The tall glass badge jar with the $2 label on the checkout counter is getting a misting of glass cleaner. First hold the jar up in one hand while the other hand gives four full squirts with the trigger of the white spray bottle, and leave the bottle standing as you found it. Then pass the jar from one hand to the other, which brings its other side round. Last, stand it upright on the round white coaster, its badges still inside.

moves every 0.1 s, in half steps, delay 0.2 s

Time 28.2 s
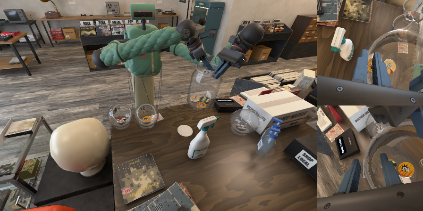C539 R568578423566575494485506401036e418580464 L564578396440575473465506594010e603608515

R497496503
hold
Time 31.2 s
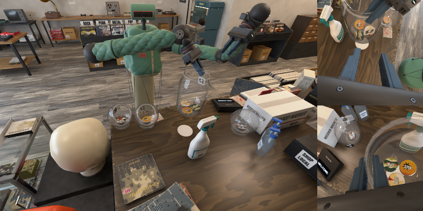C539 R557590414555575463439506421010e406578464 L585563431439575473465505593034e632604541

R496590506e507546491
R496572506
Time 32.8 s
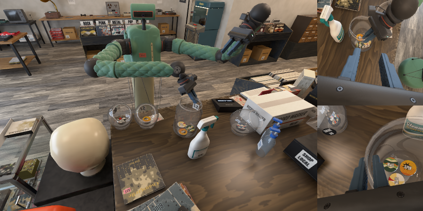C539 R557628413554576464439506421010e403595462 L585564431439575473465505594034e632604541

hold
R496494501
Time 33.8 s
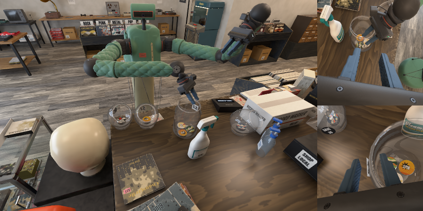C539 R555626414554575462439505421034e401593462 L585564431439575473465505594034e632604541

R447422537e465468509
R447420537502500499513e469468509
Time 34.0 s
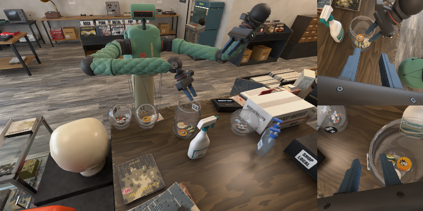C539 R550619418554575462439505421034e396590463 L585563431439575473465505594034e632604541

R453426535e473476508
R462436529502500499503
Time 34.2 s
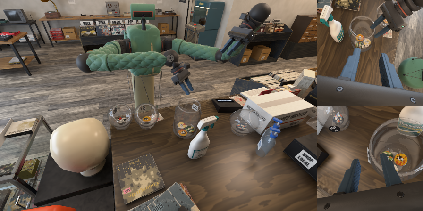C539 R545611421554575462439505421047e391585464 L585563431439575473465505594034e632604541

R472450521
R480466516
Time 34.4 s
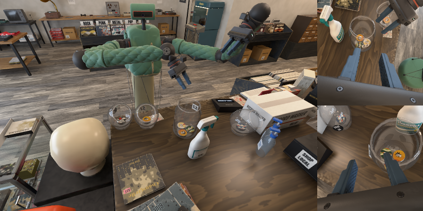C539 R541604424554575463438505421050e388582465 L585563431439575473465505594034e632604541

R488480509
hold
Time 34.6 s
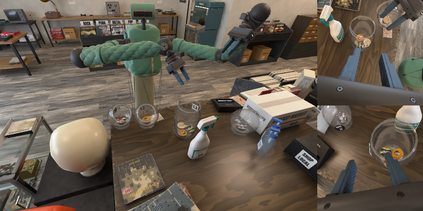C539 R539601426554575463439506421050e386581466 L585563431439575473465505594034e632604541

hold
hold
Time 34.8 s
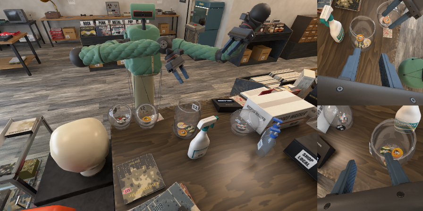C539 R539600426554575463439506421050e386580466 L585563431439575473465505594034e632604541

hold
R497498503
R497500503
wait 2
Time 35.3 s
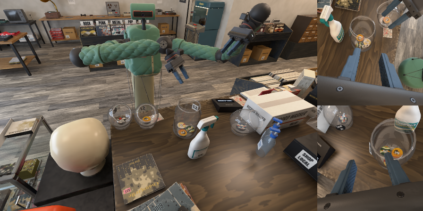C539 R539600426554575463439506421050e386581466 L585563431439575473465505594034e632604541

hold
hold
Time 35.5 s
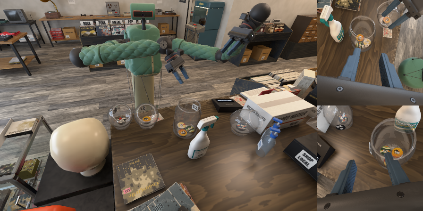C539 R539600426554575463439506421050e386581466 L585563431439575473465505594034e632604541

hold
hold
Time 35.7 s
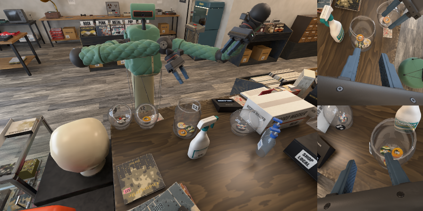C539 R539600426554575463439506421050e386581466 L585563431439575473465505594034e633604541

hold
hold
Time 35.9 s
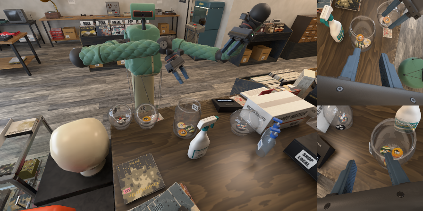C539 R539600426554575463439506421050e386581466 L585563431439575473465505594034e633604541

hold
hold
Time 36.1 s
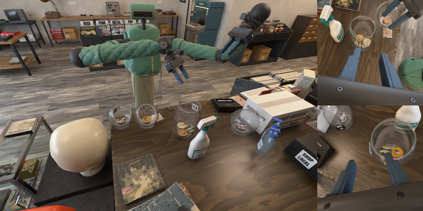C539 R539600426554575463439506421050e386581466 L585563431439575473465505594034e633604541

done
